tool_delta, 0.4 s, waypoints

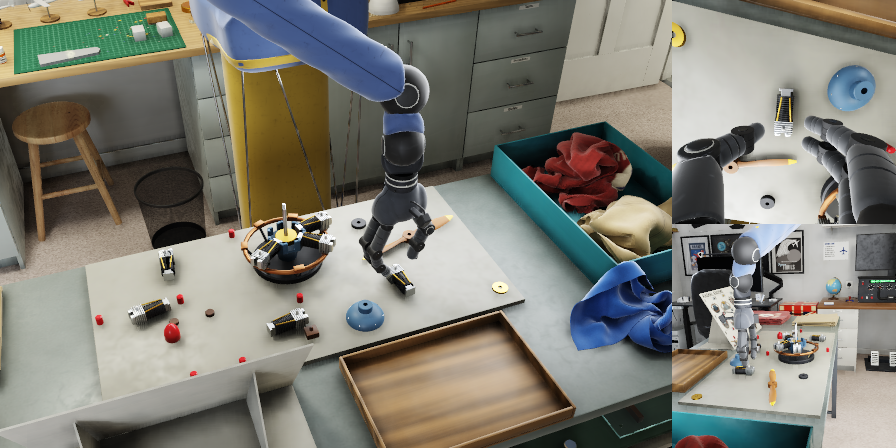R 110 935 1077, 0 100 0, -88 0 -47, 50, tips 0 -37 177, 15 36 179, -15 36 179. Base. Camera 1014, -1 62 78, 100 1 0

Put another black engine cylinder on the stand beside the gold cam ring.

R503498537500501502499t500501500i500500500m500500500 B500500500
